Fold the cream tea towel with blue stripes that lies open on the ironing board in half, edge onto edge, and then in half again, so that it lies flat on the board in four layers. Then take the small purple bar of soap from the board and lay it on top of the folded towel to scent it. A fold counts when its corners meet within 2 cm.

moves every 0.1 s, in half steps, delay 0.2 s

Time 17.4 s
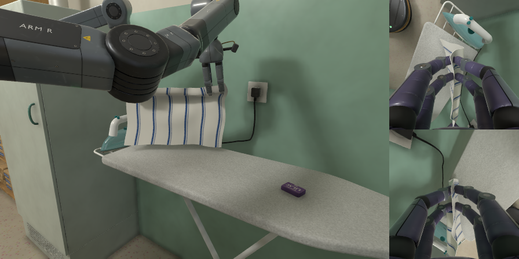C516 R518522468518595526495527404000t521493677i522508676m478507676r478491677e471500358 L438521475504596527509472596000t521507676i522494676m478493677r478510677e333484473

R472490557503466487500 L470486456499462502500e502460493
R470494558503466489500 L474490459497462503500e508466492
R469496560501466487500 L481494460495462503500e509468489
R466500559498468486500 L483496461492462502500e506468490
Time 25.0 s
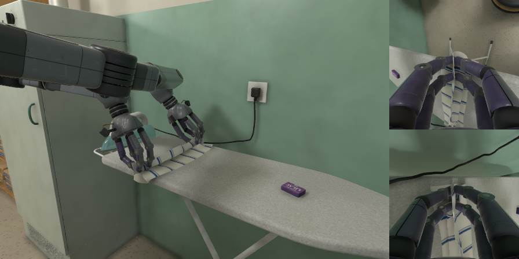C516 R502578492558581502567453443000t520493677i522507675m478508676r478492677e451504387 L456580427540588475428547551000t521508676i522494676m478494676r478510677e328508471

hold
hold
R506488500 L502476485
R513460494 L509448479
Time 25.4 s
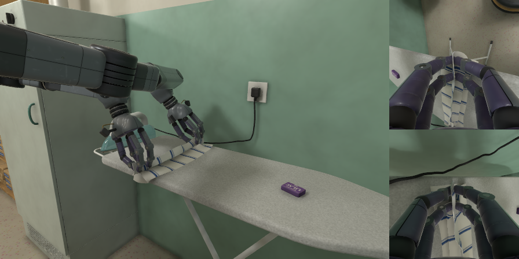C516 R502578492558581502567453443000t520493677i522507675m478508676r478492677e451504387 L456580427540588475428547551000t521508676i522494676m478494676r478510677e328508471

R525438487 L519432470
R534432478 L525430464
R542434472 L536432457
R551442467 L545438453
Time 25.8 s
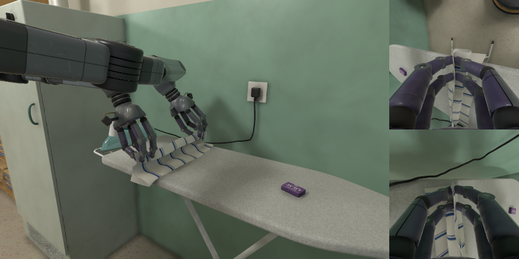C516 R505568490558581503567454443000t520493677i522507675m478508676r478492677e455500384 L460569425540588474428547550000t521508676i522494676m478494676r478510677e331505471

R560456461 L554452446
R567472457 L561468442
R570494454 L564488439
R570512454 L564508439498500501500
